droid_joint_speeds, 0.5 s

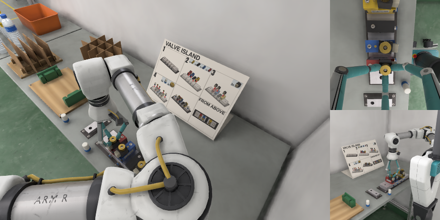R joints 107 53 -101 123 -83 86 100, 382 -150 105, 0 0 -100, -86 51 0, 20, tips 0 -17 199, 15 12 199, -10 7 198. Torso joints 327. Base. Camera 215 -532 696, 51 42 -75, 65 -76 2

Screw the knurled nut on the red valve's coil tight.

[0.01, 0.01, 0.01, 0.00, 0.01, 0.01, -0.01, 0.87, 0.000, -0.038, 0.011, 0.040, 0.044, 0.017, -0.032, 0.019, 0.011, 0.000, 0.000, 0.000, 0.000]
